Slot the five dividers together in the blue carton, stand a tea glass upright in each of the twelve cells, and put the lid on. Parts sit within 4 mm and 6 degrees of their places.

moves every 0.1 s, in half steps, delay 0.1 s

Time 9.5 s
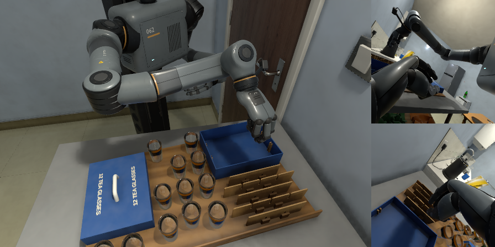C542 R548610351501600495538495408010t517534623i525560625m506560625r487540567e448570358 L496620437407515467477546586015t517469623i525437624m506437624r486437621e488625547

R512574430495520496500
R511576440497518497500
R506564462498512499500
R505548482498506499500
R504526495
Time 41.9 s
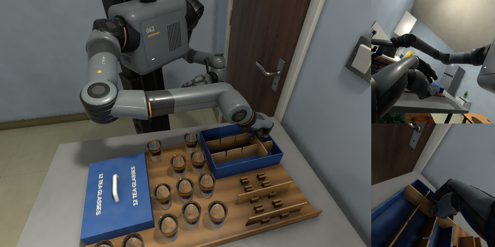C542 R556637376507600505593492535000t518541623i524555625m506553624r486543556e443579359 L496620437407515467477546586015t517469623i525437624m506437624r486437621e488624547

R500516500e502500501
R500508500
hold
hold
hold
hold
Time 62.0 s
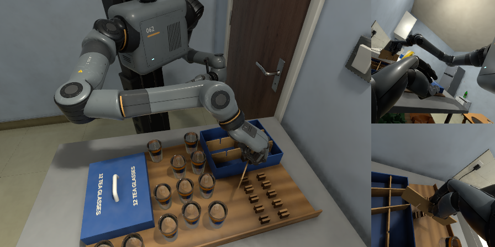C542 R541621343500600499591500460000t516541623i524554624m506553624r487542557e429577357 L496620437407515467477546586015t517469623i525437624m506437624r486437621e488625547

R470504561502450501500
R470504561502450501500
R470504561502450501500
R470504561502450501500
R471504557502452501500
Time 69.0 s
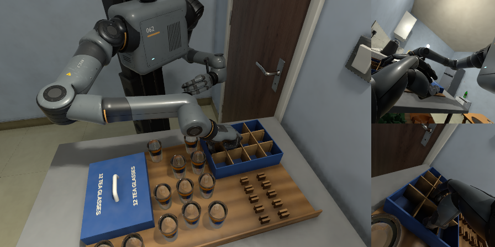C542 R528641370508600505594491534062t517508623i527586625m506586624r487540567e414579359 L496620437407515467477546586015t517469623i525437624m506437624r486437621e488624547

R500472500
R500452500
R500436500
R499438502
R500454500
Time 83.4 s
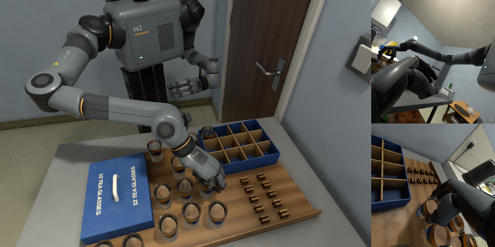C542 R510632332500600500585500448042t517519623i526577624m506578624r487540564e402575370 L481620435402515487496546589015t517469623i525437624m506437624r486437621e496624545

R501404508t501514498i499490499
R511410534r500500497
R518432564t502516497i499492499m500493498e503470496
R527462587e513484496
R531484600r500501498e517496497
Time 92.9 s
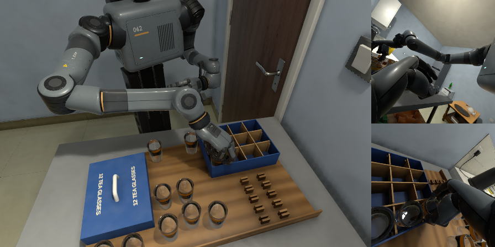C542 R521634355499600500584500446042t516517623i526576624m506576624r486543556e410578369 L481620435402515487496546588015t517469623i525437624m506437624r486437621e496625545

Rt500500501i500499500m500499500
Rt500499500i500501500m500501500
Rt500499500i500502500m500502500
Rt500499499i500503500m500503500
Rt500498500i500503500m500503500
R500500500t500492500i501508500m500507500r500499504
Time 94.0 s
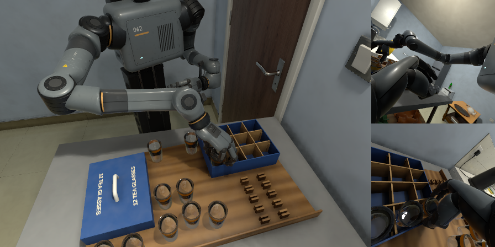C542 R521635355499600500584500446061t517508623i527585625m506585625r487542563e410578369 L481620435402515487496546588015t517469623i525437624m506437624r486437621e496625545

R500486500
R500464500e497474495
R497456479
R493464442500502500500
R491480416500504500500
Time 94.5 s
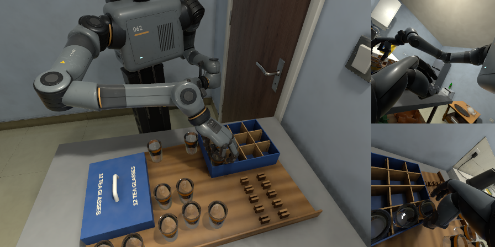C542 R521628352499600499584500446062t517507623i527585625m506586625r487540567e410573369 L481620436402515487496546588015t517469623i525437624m506437624r486437621e496624545

R489492403500506498500
R489498401500506498500
R489500403500506500500
R489502405500506500500
R488506407500506500500
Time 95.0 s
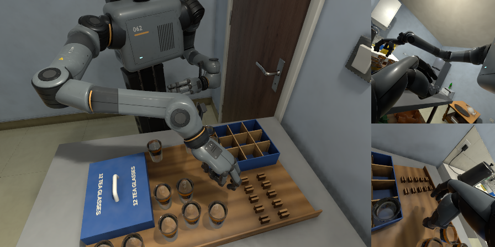C542 R518626328500600500581500441062t517507623i527585625m506586625r487540567e412572368 L481620435402515487496546589015t517469623i525437624m506437624r486437621e496624545

R490512421498506500500
R496518449
R498518475
R497510491
Re498494500
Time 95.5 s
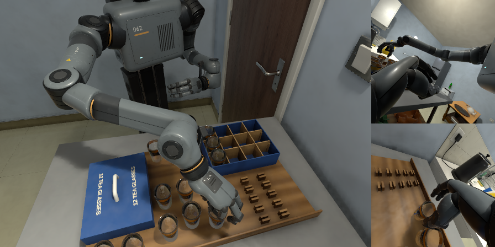C542 R516630310500600500579500439062t517507623i527585625m506586625r487540567e418573368 L481620435402515487496546589015t517469623i525437624m506437624r486437621e496624545

hold
hold
hold
hold
hold
R500516502t500507500i499494500m500494500
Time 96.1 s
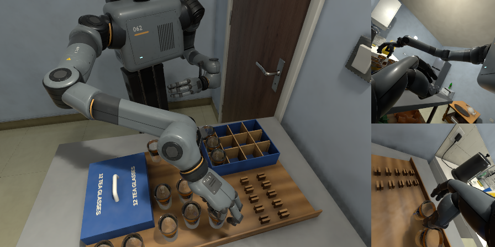C542 R516630310500600500579500439062t517507623i527585625m506586625r487540567e418572368 L481620435402515487496546589015t517469623i525437624m506437624r486437621e496624545

R500530502t500512500i499488500m500489500
R500528500t500512500i499489500m500488500
R500516500t500504500i500499500m500499500
Rt501508499i500498500m500499499r500501498
R498504500t501515498i500495499m500496498r500500497
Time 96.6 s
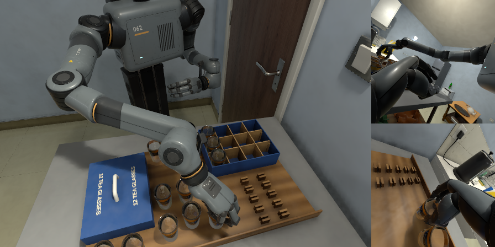C542 R515635310500600500579500439045t517517623i526577625m506578625r487540566e418575369 L481620436402515487496546588015t517469623i525437624m506437624r486437621e496624545

R500482498i500493499m500494498r500500497
R500458500t501514498i499491499m500491499r500500497
R500428502t501515498r500500497
R501410506r500500497
R504410525m500492498r500500497e489458494
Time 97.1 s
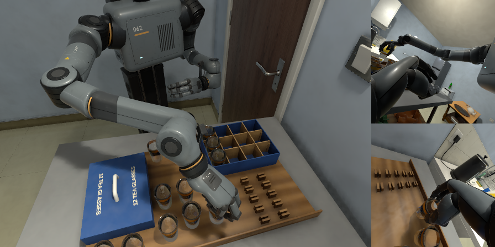C542 R515621310500600500579500439042t517518624i526576625m506577625r487540561e416569368 L481620435402515487496546589015t517469623i525437624m506437624r486437621e496624545

R508426550e485464496
R512454575502498500500r500501497e480480499
R518482594502496500500e477492502
R518496602500496500500e484500501
R518498602500496500500t501516497r500501499e492502501
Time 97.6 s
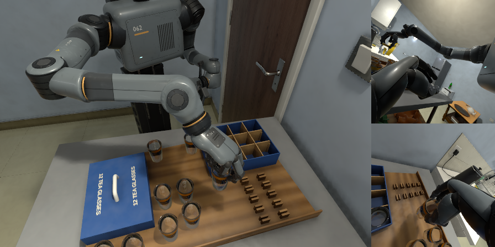C542 R519611332500600499580499440042t517518624i526576625m506577625r487541557e411564368 L481620435402515487496546588015t517469623i525437624m506437624r486437621e496624545

R516498602e498500500
R517496600502496500500
R518498602
R518498602502496500500
R518498602500496502500
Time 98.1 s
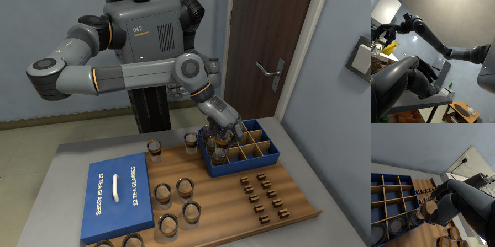C542 R525610360501600500582500443042t517518624i526576625m506577625r487542557e413566367 L481620435402515487496546588015t517469623i525437624m506437624r486437621e496625545

R517498600500496502500
R517500600502496500500
R516506594
R512516567500498500500e530506503
R508522540
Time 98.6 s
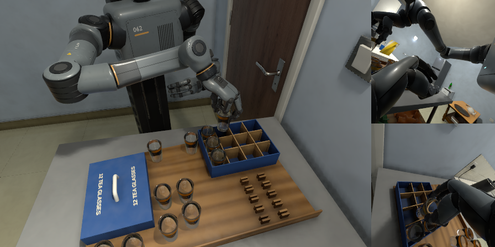C542 R529612385500600500583500445042t517518624i526576625m506577625r487542557e422568368 L481620436402515487496546588015t517469623i525437624m506437624r486437621e496624545

R503516517
hold
R500500500
hold
hold
R500498500
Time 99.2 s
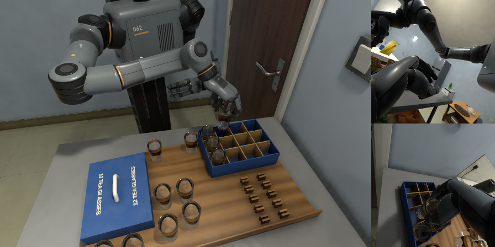C542 R530614387500600500584500445042t517518624i526576625m506577625r487542557e423569368 L481620435402515487496546588015t517469623i525437624m506437624r486437621e496624545

hold
hold
R502528502
R503558505498500500500
R501576504
R502580500
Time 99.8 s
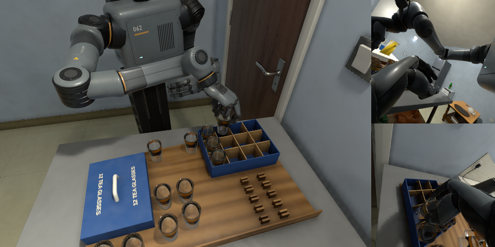C542 R530624388500600499584500445042t517518624i526576625m506577625r487542557e423575369 L481620435402515487496546588015t517469623i525437624m506437624r486437621e496624545

R500564500
R498540500e501516504
R498518502e500502500
hold
R500502500
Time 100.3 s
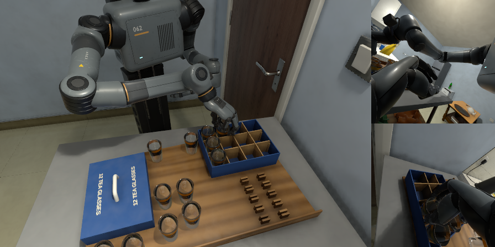C542 R530634388500600499584499445042t517518624i526576625m506577625r487542557e423579370 L481620436402515487496546588015t517469623i525437624m506437624r486437621e496625545

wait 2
Rt500512498i500494499m500494499r500501500
Rt500504500i500498500m500498500r500501500
Rt500499500i500501500m500501500r500499500
Rt500499500i500501500m500501500r500499500
Rt500499500i500502500m500502500
R500502500t500498500i500502500m500502500
Rt500494500i501506500m500505500r500500502
Rt500492500i501508500m500507500r500499505
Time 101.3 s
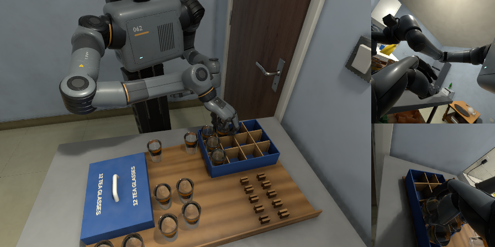C542 R530635388500600499584500445048t516515624i526579625m506580625r487542557e423579370 L481620435402515487496546589015t517469623i525437624m506437624r486437621e496625545

Rr500499505
Rr500499506
R500496500r500499505
R500474500
R495452491r500500502
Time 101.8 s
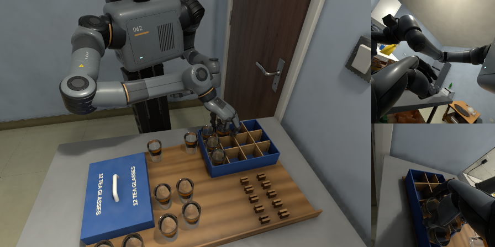C542 R530634388500600499584500445062t516508624i527586625m506586625r487540565e423578370 L481620435402515487496546589015t517469623i525437624m506437624r486437621e496625545

R482456459
R469474424
R462488407
R461496403e446474497
R461500403
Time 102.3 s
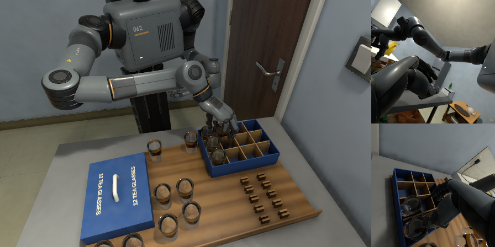C542 R524626373500600499584499445062t516507624i527586625m506586625r487540566e414573368 L481620435402515487496546588015t517469623i525437624m506437624r486437621e496625545

R460500405
R460502405
R461500403500500500500
R461500403
R460500405
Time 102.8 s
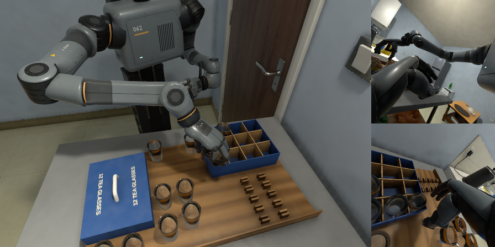C542 R512626344500600500584500446062t516507624i527586625m506586625r487540566e401568369 L481620435402515487496546589015t517469623i525437624m506437624r486437621e496624545

R462500405e488486502
R462500405e496482499
R460502405500500500500
R463508411
R474514433
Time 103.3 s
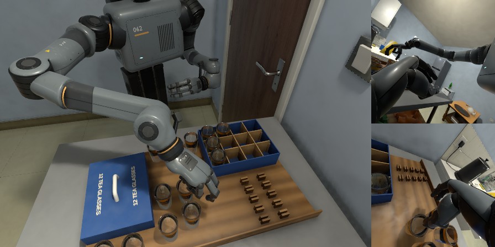C542 R501626317500600500584500446062t516507624i527586625m506586625r487540566e400565369 L481620435402515487496546588015t517469623i525437624m506437624r486437621e496625545

R484522461
R493514483
hold
R500500502
hold
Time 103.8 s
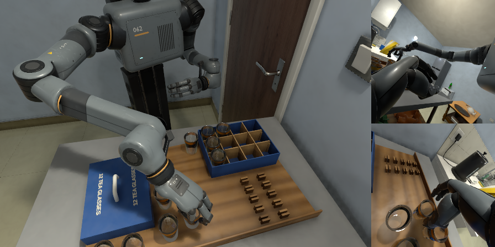C542 R497630310500600500584500446062t516507624i527586625m506586625r487540566e401566369 L481620435402515487496546589015t517469623i525437624m506437624r486437621e496625545

hold
R502518502t500502500i500498500m500497500
R503532505t500508500i499492500m500492500
R501528504t500511500i499488500m500488500
R500516500t500511500i499489500m500493500
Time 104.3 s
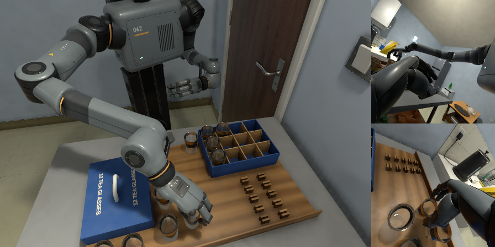C542 R498634311500600500584500446053t516512624i527581625m506581625r487540566e402569369 L481620435402515487496546589015t517469623i525437624m506437624r486437621e496625545

Rt500503500i500495500m500494500
R500500500i500499499m500498499
R498482500t501508499i500496499m500496499r500500498
R500458500t502515498i500494499m500494498r500500497
R500424500t502516497i499493499
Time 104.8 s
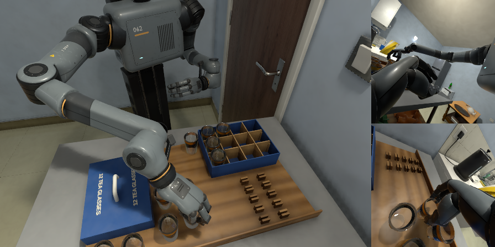C542 R498633310500600500584500446044t516516624i526576624m506576625r487540565e401567369 L481620435402515487496546589015t517469623i525437624m506437624r486437621e496625545

R503404507t501517497i499491499m500491498r500500497e492454499
R516410529i499490499r500500497
R530430555
R541460575r500500497
R549484589
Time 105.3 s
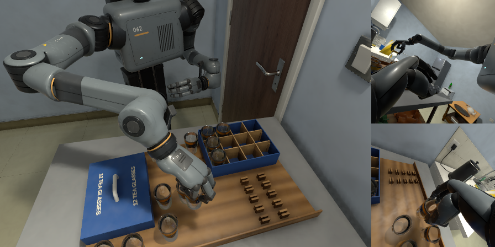C542 R501613317500600500584500445042t516517623i526576625m506575625r487540561e400559369 L481620435402515487496546588015t517469623i525437624m506437624r486437621e496625545

R554494594
R554496596r500501498
R552498593
R552498593e533502493
R552498595r500501499e540500492
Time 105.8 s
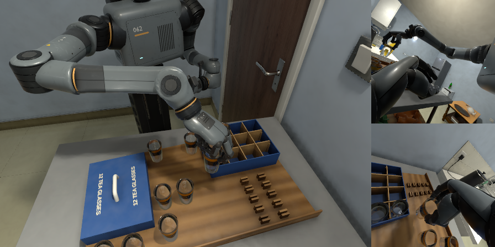C542 R516610342500600500584500445042t516517623i526576625m506575625r487541558e405560368 L481620435402515487496546588015t517469623i525437624m506437624r486437621e496625545

R552498595e548502493
R550500593
R547504586
R536514564
R522524538
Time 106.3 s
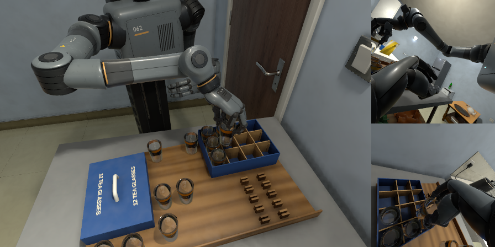C542 R531611369500600500584500446042t516517623i526576625m506575625r487542557e421562367 L481620435402515487496546588015t517469623i525437624m506437624r486437621e496624545

R507518517
hold
hold
hold
hold
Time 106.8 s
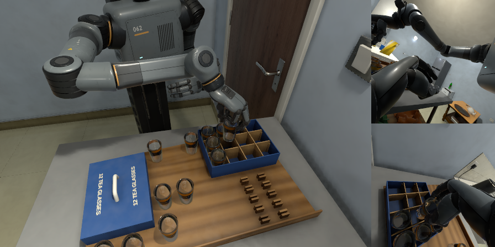C542 R533614372500600500584500445042t516517623i526576625m506575625r487542557e422564368 L481620435402515487496546589015t517469623i525437624m506437624r486437621e496624545

R502528500
R500556502500500498500
R500576502
R500580500e501534504
R500564500
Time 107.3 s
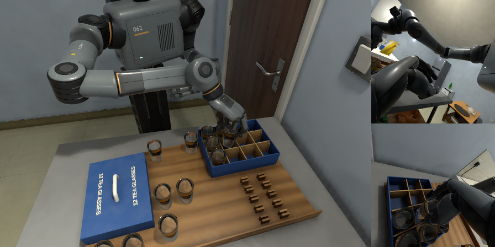C542 R533624373501600500584499445042t516517623i526576625m506575625r487542557e422570368 L481620435402515487496546589015t517469623i525437624m506437624r486437621e496624545

R500538500
R500516500
hold
hold
hold
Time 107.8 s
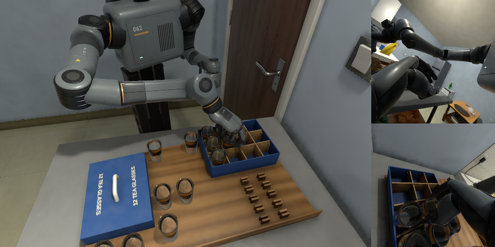C542 R533634373501600500584499446042t516517623i526576625m506575625r487542557e423574369 L481620435402515487496546589015t517469623i525437624m506437624r486437621e496624545

hold
R498502502t501508499i500495499m500496499
Rt501500500i500499500m500499500
R500502500t500499500i500501500m500501500
Rt500499500i500502500m500502500
Rt500499500i500502500m500503500
Rt500498500i500503500m500503500
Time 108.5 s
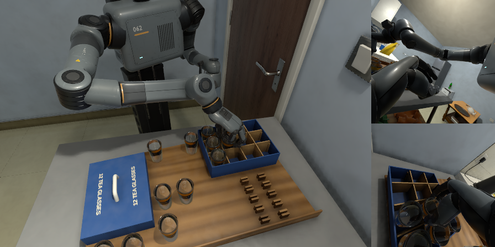C542 R533634373501600500584499446047t516514624i526578625m506577625r487542557e423574369 L481620435402515487496546589015t517469623i525437624m506437624r486437621e496624545

Rt500492500i501508500m500508500r500499504
R500498500t500493500m500508500r500498506
Rr500498506
Rt501499500r500499505
Rr500500504
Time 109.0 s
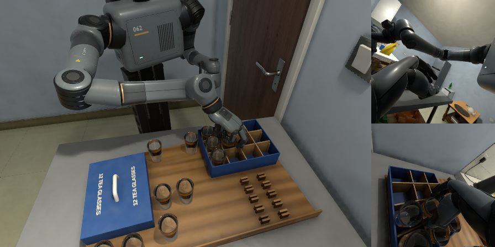C542 R533634373501600500584499446062t516507624i527586625m506586625r487540564e423574369 L481620435402515487496546588015t517469623i525437624m506437624r486437621e496624545

hold
R500486500
R498462498
R483454481
R457468453
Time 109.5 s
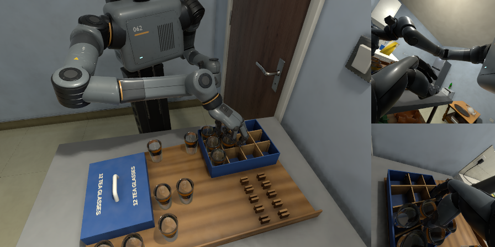C542 R531628371501600500584499446062t517507624i527586625m506586625r487540566e420571368 L481620436402515487495546588015t517469623i525437624m506437624r486437621e496624545

R440482432
R433494425e435476500
R433500423e435476504
R435502423e440478507
R435500425
